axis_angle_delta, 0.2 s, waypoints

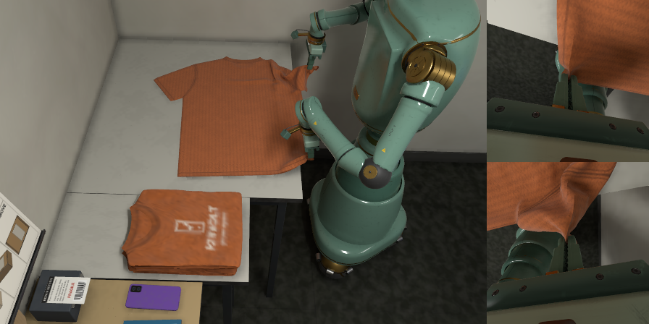R 258 -299 88, 6 0 -100, 0 -100 0, 3. L 316 166 65, -15 0 -99, 0 -100 0, 3. Base. Camera 617 1228 1255, -4 -65 -76, -100 4 2

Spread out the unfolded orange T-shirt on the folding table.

right position: -2.7 0.4 -1.6; rotation: 0.02 -1.00 -0.01 0.9; gripper: 0.0
left position: -0.5 0.0 -0.3; rotation: 0.11 -0.99 -0.02 1.3; gripper: 0.1
base: 0.0 0.0 0.0
